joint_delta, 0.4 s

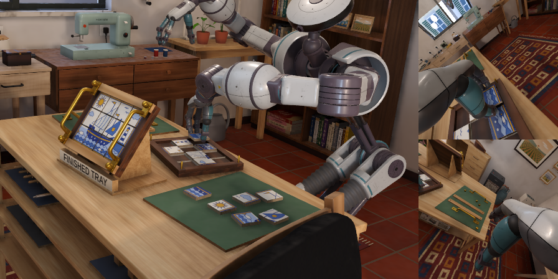R joints 13 91 58 123 96 -85 24, 559 -430 293, 0 0 -100, 98 21 0, 119, tips 21 -14 152, 30 130 154, 6 130 155. L joints 138 51 -103 116 114 -49 -30, 628 57 56, -1 -2 -100, -6 100 -2, 54, tips 21 -19 153, 30 -93 155, 6 -93 154. Torso joints 277. Base. Camera 1341 1846 693, -37 -87 -32, -93 36 8

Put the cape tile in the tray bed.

R501500501499501500500500t500500500i500500500m500500500 L497500499500498503500485t501494500i500504500m500502500 B500500500
